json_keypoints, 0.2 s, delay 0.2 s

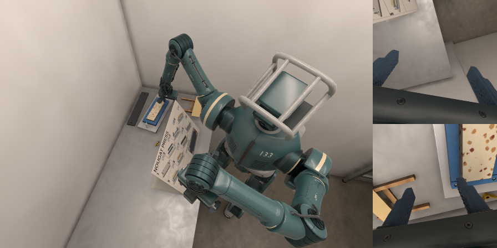R 6 -589 89, -16 -7 -98, 42 -91 0, 68. L 415 -28 455, 0 0 -100, 0 100 0, 110. Base. Camera 549 47 1073, -41 -37 -83, -67 74 0
{"right": {"points": [24.8, -579.9, 207.6, -12.7, -548.9, 89.5, 23.9, -628.5, 89.4]}, "left": {"points": [415.5, -27.6, 574.9, 415.4, 37.4, 454.8, 415.4, -92.6, 454.9]}, "base": [0.0, 0.0, 0.000]}

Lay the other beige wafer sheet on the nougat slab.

{"right": {"points": [-35.5, -536.0, 204.0, -73.8, -505.5, 86.0, -34.5, -583.9, 85.5]}, "left": {"points": [415.3, -27.8, 574.9, 415.3, 37.2, 454.9, 415.3, -92.8, 454.9]}, "base": [-0.1, 0.2, 0.000]}
